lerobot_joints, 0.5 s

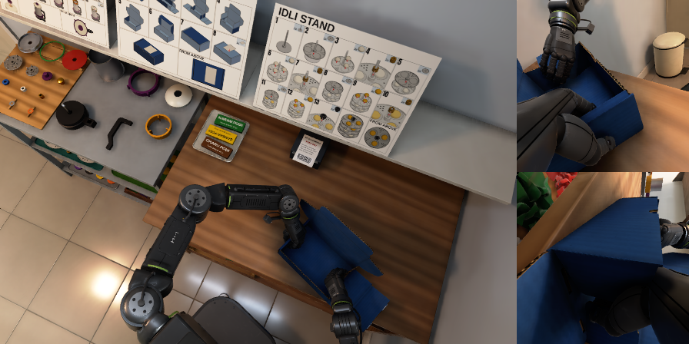R joints 29 48 -54 110 36 -34 -43, 527 -130 824, 72 -8 -69, 10 100 -2, 0, tips 14 33 104, 18 43 105, 4 42 105, -10 40 101, -23 40 91. L joints 75 29 -96 71 120 -67 -60, 494 78 832, -28 8 -96, 10 99 5, 3, tips 14 -35 102, 18 -51 105, 4 -51 104, -10 -51 101, -23 -50 92. Torso joints 710. Base. Camera 250 -7 2122, 27 24 -93, 67 -74 0
{"right_j1.pos": 28.6, "right_j2.pos": 47.6, "right_j3.pos": -53.6, "right_j4.pos": 110.3, "right_j5.pos": 35.7, "right_j6.pos": -34.3, "right_j7.pos": -43.4, "right_grip.pos": 0, "right_thumb_x.pos": 13.8, "right_thumb_y.pos": 33.3, "right_thumb_z.pos": 103.6, "right_index_x.pos": 18.0, "right_index_y.pos": 43.1, "right_index_z.pos": 105.4, "right_middle_x.pos": 3.8, "right_middle_y.pos": 41.8, "right_middle_z.pos": 104.7, "right_ring_x.pos": -10.5, "right_ring_y.pos": 40.3, "right_ring_z.pos": 100.6, "right_little_x.pos": -23.0, "right_little_y.pos": 39.5, "right_little_z.pos": 90.9, "left_j1.pos": 74.7, "left_j2.pos": 28.8, "left_j3.pos": -95.9, "left_j4.pos": 70.8, "left_j5.pos": 120.3, "left_j6.pos": -66.6, "left_j7.pos": -59.8, "left_grip.pos": 4, "left_thumb_x.pos": 13.7, "left_thumb_y.pos": -35.0, "left_thumb_z.pos": 102.3, "left_index_x.pos": 17.9, "left_index_y.pos": -51.0, "left_index_z.pos": 104.7, "left_middle_x.pos": 4.1, "left_middle_y.pos": -50.9, "left_middle_z.pos": 103.9, "left_ring_x.pos": -10.0, "left_ring_y.pos": -51.4, "left_ring_z.pos": 101.1, "left_little_x.pos": -22.8, "left_little_y.pos": -49.7, "left_little_z.pos": 92.0, "t1.pos": 710.2, "forward.pos": 0.0, "left.pos": 0.0, "turn_left.pos": 0.0}

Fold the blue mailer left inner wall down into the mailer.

{"right_j1.pos": 28.7, "right_j2.pos": 47.4, "right_j3.pos": -53.7, "right_j4.pos": 109.8, "right_j5.pos": 35.9, "right_j6.pos": -34.0, "right_j7.pos": -43.6, "right_grip.pos": 0, "right_thumb_x.pos": 17.1, "right_thumb_y.pos": 65.3, "right_thumb_z.pos": 84.6, "right_index_x.pos": 14.9, "right_index_y.pos": 20.1, "right_index_z.pos": 92.3, "right_middle_x.pos": 4.2, "right_middle_y.pos": 33.6, "right_middle_z.pos": 100.0, "right_ring_x.pos": -9.6, "right_ring_y.pos": 36.4, "right_ring_z.pos": 98.7, "right_little_x.pos": -22.4, "right_little_y.pos": 38.2, "right_little_z.pos": 90.2, "left_j1.pos": 72.3, "left_j2.pos": 27.6, "left_j3.pos": -95.3, "left_j4.pos": 67.6, "left_j5.pos": 120.4, "left_j6.pos": -66.4, "left_j7.pos": -62.6, "left_grip.pos": 0, "left_thumb_x.pos": 17.3, "left_thumb_y.pos": -64.5, "left_thumb_z.pos": 83.9, "left_index_x.pos": 16.9, "left_index_y.pos": -33.4, "left_index_z.pos": 97.0, "left_middle_x.pos": 4.2, "left_middle_y.pos": -40.1, "left_middle_z.pos": 99.1, "left_ring_x.pos": -9.9, "left_ring_y.pos": -49.7, "left_ring_z.pos": 100.3, "left_little_x.pos": -22.8, "left_little_y.pos": -46.8, "left_little_z.pos": 91.0, "t1.pos": 709.9, "forward.pos": 0.0, "left.pos": 0.0, "turn_left.pos": 0.0}
